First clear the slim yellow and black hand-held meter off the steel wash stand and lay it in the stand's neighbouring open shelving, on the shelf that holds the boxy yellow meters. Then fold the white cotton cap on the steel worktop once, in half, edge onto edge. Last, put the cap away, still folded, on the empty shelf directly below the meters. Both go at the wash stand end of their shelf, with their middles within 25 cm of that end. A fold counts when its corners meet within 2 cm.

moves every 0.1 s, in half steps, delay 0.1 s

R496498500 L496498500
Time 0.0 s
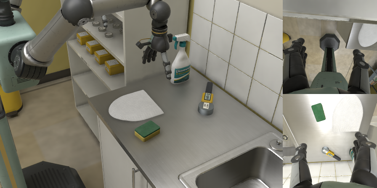C536 R520676539500600501450500587126t500425645i523574647m500574647r477574647e450605509 L451668639500600499550500414126t500576645i523426647m500426647r477426647e373595656

R500504500505500497500t500503500i500496500m500496500r500496500 L487500501
R507516501511500491500t500507500i500493500m500493500r500493500 L473504501
R515534498521500484500t500510500i500490500m500490500r500490500e497534421 L453510506500496500500
R522550499533502477500t500510500i500490500m500490500r500490500e494562384 L435516516500490500500
R530560499541502470500t500509499i500490499m500490499r500490499e495594365 L430522535498480501500
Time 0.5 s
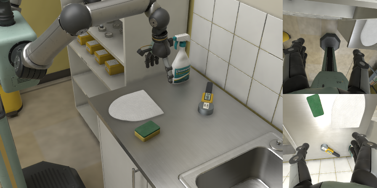C536 R524682539509599512450494586114t500433646i523565647m500565647r477565647e450609498 L444670640499600499552500415126t500576645i523426647m500426647r477426647e369594660

R535564501544502468500t500507499i500490499m500490499r500490499 L435528555496468500500
R537570504546502467500t500506500i500496500m500496500r500496500 L440536573495460503500
R536570507546502467500t500506500i500496500m500496500r500496500 L448536578493458504500
R534562504541502470500t500502500i500498500m500498500r500498500 L454534572495460503500
R528554500535502473500t500502501i500494500m500494500r500494500 L458528560497466502500
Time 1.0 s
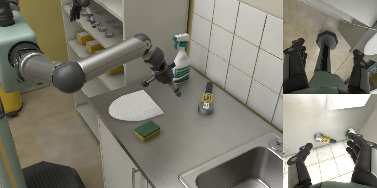C536 R535700540535580549447474580094t500442645i523554647m500554647r477554647e447642465 L428679657499600494577497437126t500576645i523426647m500426647r477426647e356601681

R524546502532502475500t500499500i500499500m500499500r500499500 L462524554497470502500
R526548506528500477500t500502499i500499500m500499500r500499500 L460526555498468504500e466522533
R536552512526498476500t500504499i500499500m500499500r500499500 L454532569498462504500e457528538
R541548520517494477500t500512500i500494500m500494500r500494500e499566514 L452532573497460502500e452534541
R539528524505490484500t500502500i500501500m500501500r500501500e520516519 L458528563497466502500
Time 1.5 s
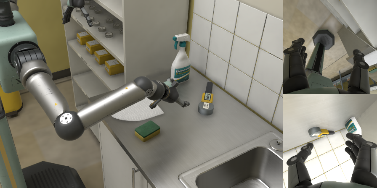C536 R545714542549554569439465571088t500445645i523551646m500551646r477551646e443686459 L417687673499600490594498466126t500576645i523426647m500426647r477426647e344609693

R536512523496490489500i500502500m500502500r500502500e533490522 L464522550497472502500
R537510521494490490500t500498500i500503500m500503500r500503500e539494528 L467522544498474501500
R540510521492488491500t500499500e547512542 L469520543498474501500
R541508527488486491500e554528559 L468520545498474504500
R545506534485486490500e559522568 L469520547498474504500
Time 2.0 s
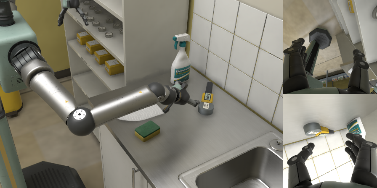C536 R556719549546552572428475564086t500447645i523551647m500551647r477551647e452689467 L407694687500599487600499493126t500576645i523426647m500426647r477426647e333617701

R553510541484484488500 L473518541498478501500
R562510545483482487500 L476514530498484501500
R563510547481480488500 L484506516500492500500
R561510543481480488500 L494502506
R548504532485486490500
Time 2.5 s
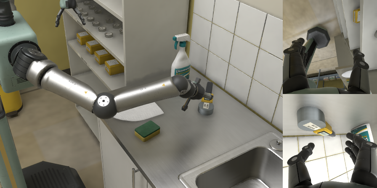C536 R572723562539558572415493552086t500447645i523551647m500551647r477551647e470689490 L402698695501599486600500508126t500576645i523426647m500426647r477426647e326623705

R530500520491492492500 L497500499500500500500
R511498507494496494500
hold
R497498499
hold
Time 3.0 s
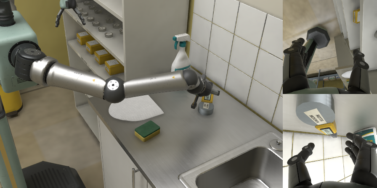C536 R578723566537560571412500547086t500447645i523551647m500551647r477551647e477682505 L402698695501599486600500508126t500576645i523426647m500426647r477426647e326624705

R498498501
hold
L497498499
hold
R495496498
R492496498 L495496498
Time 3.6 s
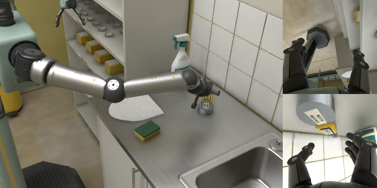C536 R578723566538560570412500547086t500447645i523551647m500551647r477551647e477682505 L402698695501599486600500508126t500576645i523426647m500426647r477426647e326624705

R493496499
hold
hold
R496498500
R496500500
R498508501
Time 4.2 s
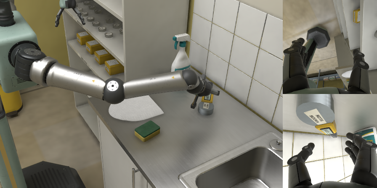C536 R578723566538560570412500547086t500447645i523551647m500551647r477551647e477682504 L402697695501599486600500508126t500576645i523426647m500426647r477426647e326624705

R501518506
R503530510
R504540511
R503536510500502500500
R502528508
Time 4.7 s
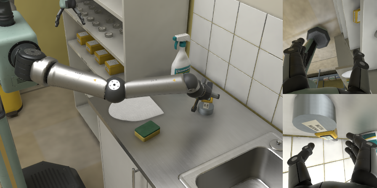C536 R579730568538560571412500547086t500447645i523551647m500551647r477551647e478684508 L402697695501599486600500508126t500576645i523426647m500426647r477426647e326624705

R500520504
R498510504500500500500
R496504500
hold
hold
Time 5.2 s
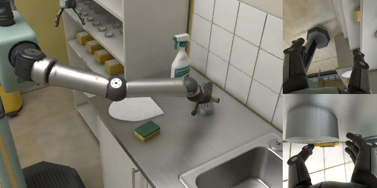C536 R580736569538560570412500548086t500447645i523551647m500551647r477551647e479685511 L402697695501599486600500508126t500576645i523426647m500426647r477426647e326624705

Rt500502500i500498500m500498500r500498500
Rt500506500i500495500m500495500r500495500
Rt500505500i500495500m500495500r500495500
Ri500495500m500495500r500495500
Ri500495500m500495500r500495500
Rt500502500i500495500m500495500r500495500
Ri500495500m500495500r500495500
Rt500503500i500495500m500495500r500495500
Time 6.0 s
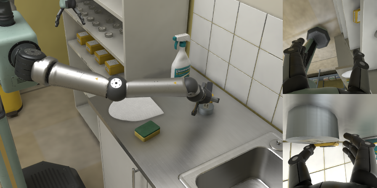C536 R580736569538560570412500548073t500452645i523543646m500543646r477543646e478685511 L402697695501599486600500508126t500576645i523426647m500426647r477426647e326624705

Rt500504500i500495500m500495500r500495500
Ri500495500m500495500r500495500
Rt500504500i500495500m500495500r500495500
Rt500505500i500495500m500495500r500495500
Ri500495500m500495500r500495500
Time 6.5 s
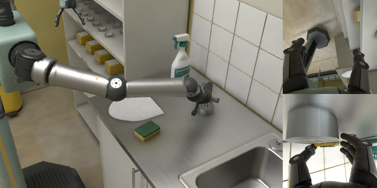C536 R580736569538560570412500548062t500456645i523536647m500536647r477536647e478685511 L402697695501599486600500508126t500576645i523426647m500426647r477426647e326624705

Rt500505500i500495500m500495500r500495500
Rt500505500i500495500m500495500r500495500
Rt500505500i500495500m500495500r500495500
Rt500499500i500495500m500495500r500495500
Rt500499500i500495500m500501500r500495500
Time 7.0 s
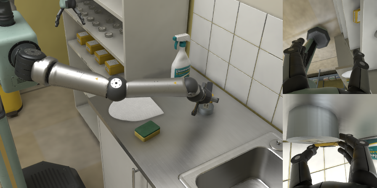C536 R580736569538560570412500548052t500461645i523529647m500531647r477529647e478685511 L402697695501599486600500508126t500576645i523426647m500426647r477426647e326624705

Ri500495500r500495500
Ri500499500m500501500r500495500
Rr500495500
Rr500495500
Rr500495500
Rr500495500
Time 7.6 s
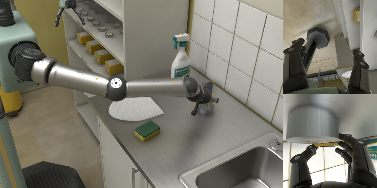C536 R580736569538560570412500548054t500460645i523527647m500531647r477521647e479685511 L402697695501599486600500508126t500576645i523426647m500426647r477426647e326624705

Rr500495500
Rr500495500
Rr500495500
Rr500495500
Rr500495500
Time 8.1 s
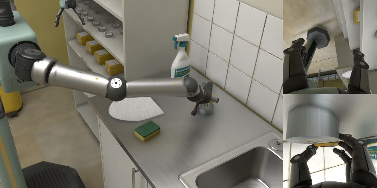C536 R580736569538560570412500548054t500460645i523527647m500531647r477514647e479685511 L402697695501599486600500508126t500576645i523426647m500426647r477426647e326624705

Rr500495500
Rr500495500
Rr500495500
Rt500505499i500497499m500497499r500498499
Rt500515497i500492498m500492498r500495497
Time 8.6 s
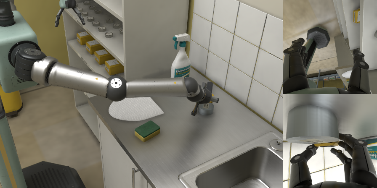C536 R580736569538560570412500548054t500460645i523527647m500531647r477507647e479685511 L402697695501599486600500508126t500576645i523426647m500426647r477426647e326624705

Rt500523494i500488496m500488497r500492495
Rt500524494i500487496m500488497r500492495
Rt500523494i500484496m500485497r500493497
Rt500522495
Ri500483496r500498500
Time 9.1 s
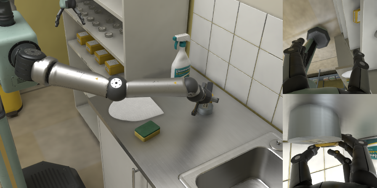C536 R580736569538560570412500548048t500465644i523527646m500531646r477498641e479685511 L402697695501599486600500508126t500576645i523426647m500426647r477426647e326624705

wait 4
R497498502
hold
hold
hold
R496490500
R494480501
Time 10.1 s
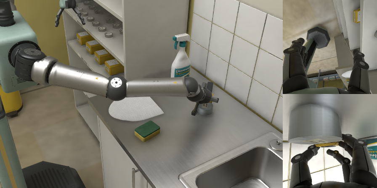C536 R580735569538560570412499548048t500465644i523527647m500531647r477496641e479685512 L402697695501599486600500508126t500576645i523426647m500426647r477426647e326624705

R491466500
R483456498i500482495m500483496
R479458496
R481466495
R487480498
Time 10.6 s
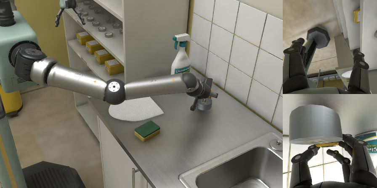C536 R578728569538561570412500548048t500465644i523528647m500531647r477496641e477685505 L402697695501599486600500508126t500576645i523426647m500426647r477426647e326624705

hold
hold
R497496502
R493494499502498499500
R480492497502494499500
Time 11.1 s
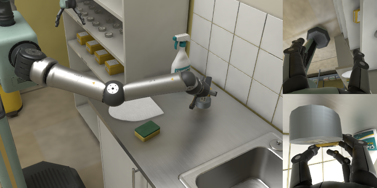C536 R577726569538561570412500548048t500465644i523528647m500531647r477496641e476685504 L402697695501599486600500508126t500576645i523426647m500426647r477426647e326624705

R464488493502490499500
R439484486502482499500
R418480482503474501500
R408476479503470501500
R400474478502468499500
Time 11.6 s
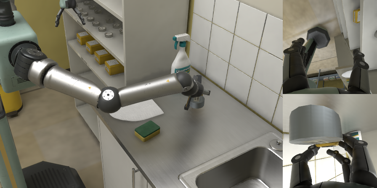C536 R565724566528559575407500536048t500465644i523528647m500531647r477496641e472687494 L402697695501599486600500508126t500576645i523426647m500426647r477426647e326624705

R398476477502466499500e472488447
R400476478503466501500e471474450
R400476481503466501500e473470453
R401476487503468501500e474470457
R402484505500472500500e478478464
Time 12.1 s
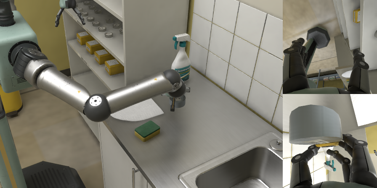C536 R538718560505558581400500506048t500465644i523528647m500531647r477496641e464683478 L402697695501599486600500508126t500576645i523426647m500426647r477426647e326623705

R408490524496474500500e485486481
R411496546493478499500e493498492
R414498560492480498500e501506502
R415500564492482498500e507508508
R416500566492482498500e513508515
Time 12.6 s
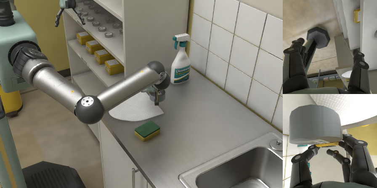C536 R514716568488562577401501484048t500465644i523528647m500531647r477496641e459680472 L402697695501599486600500508126t500576645i523426647m500426647r477426647e326623705

R416500563489482497500
R416500563489482497500
R418502562492484498500
R417502565492482498500e530506541
R419500564490482499500e535500549
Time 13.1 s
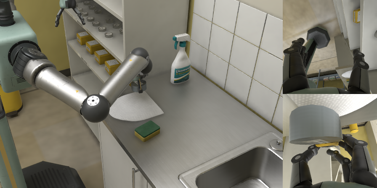C536 R491718585478570568405501468048t500465644i523528647m500531647r477496641e463683477 L402697695501599486600500508126t500576645i523426647m500426647r477426647e326623705

R417502565490484499500e534498552
R422510565492492498500e531500551
R432516566494502497500e527510551
R446530572497518495500t500520496i500481494m500482495e521522550
R460544575500532496500
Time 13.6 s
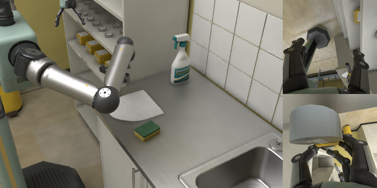C536 R470721603474576559409501459048t500465644i523528647m500531647r477496641e471683491 L402697695501599486600500508126t500576645i523426647m500426647r477426647e326623705

R465554577500542496500
R470556577502548495500
R473556578502550495500
R474558579502550495500
R481556575503550494500
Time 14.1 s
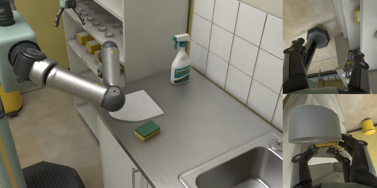C536 R462736625502577564400505497048t500465645i523527647m500531647r477496641e475695509 L402697695501599486600500508126t500576645i523426647m500426647r477426647e326623705

R488556569503548494500
R506552556504546495500
R522550547506544494500
R536548539509542495500e473548545
R542546534510540497500e476542530
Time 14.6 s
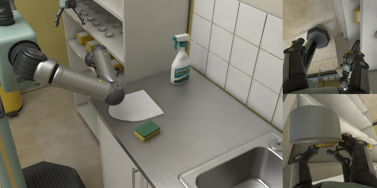C536 R462751644533573559409509540048t500465645i523527647m500531647r477496641e473708534 L402698695501599486600500508126t500576645i523426647m500426647r477426647e326623705

R545546532509540495500e480528530
R548546532510540494500e486510536
R546546533510540494500e491502544
R548546532509540495500e489500554
R545544532510540497500e485498563
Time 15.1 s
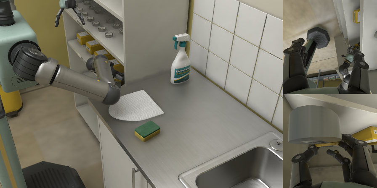C536 R474764655556567549430507571048t500465645i523527647m500531647r477496641e468714545 L402698695501599486600500508126t500576645i523426647m500426647r477426647e326623705

R546544533511540496500e479498569
R545540532510538494500
R541536527509534495500
R532528521507526496500
R522518511503516498500
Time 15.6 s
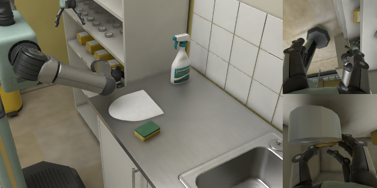C536 R486776665573561531460501592048t500465645i523527647m500531647r477496641e461715563 L402698695501599486600500508126t500576645i523426647m500426647r477426647e326623705

R511506503502508499500
R503500498
hold
hold
hold
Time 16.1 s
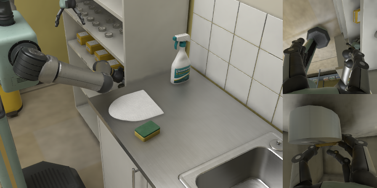C536 R489779667576560526467500595048t500465645i523527647m500531647r477496641e458715567 L402697695501599486600500508126t500576645i523426647m500426647r477426647e326623705

hold
R500496496
R503496494
hold
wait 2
R498498497
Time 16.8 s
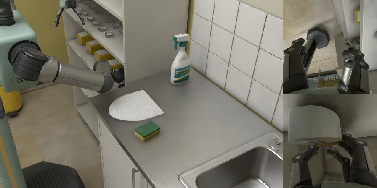C536 R490779666575560526467500594048t500465645i523527647m500531647r477496641e459715567 L402698695501599486600500508126t500576645i523426647m500426647r477426647e326623705

R498504497
R498508497
R499508498
R499506498
R498506497
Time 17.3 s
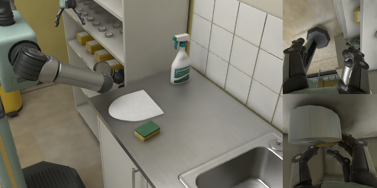C536 R490781666576560526467500595048t500465645i523527647m500531647r477496641e458715567 L402698695501599486600500508126t500576645i523426647m500426647r477426647e326623705

R498508497
R498508497
R498508497
R498508497
R499496498
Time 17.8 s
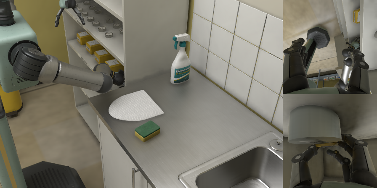C536 R490783666576560526467499595048t500465645i523527647m500530646r477496641e458716568 L401697695501599486600500508126t500576645i523426647m500426647r477426647e326623705

hold
hold
R498496497
hold
hold
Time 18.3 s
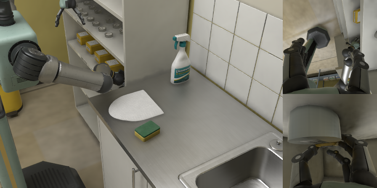C536 R490783666575560527467499594048t500465645i523527647m500530646r477496641e458716568 L402698695501599486600500508126t500576645i523426647m500426647r477426647e326623705

R501498497t500514497i500488497m500489497
Rt500503500i500497500m500497500
Rt500499500i500501500m500501500
Rr500501500
Rt500499500i500501500m500501500r500502500
Rm500501500
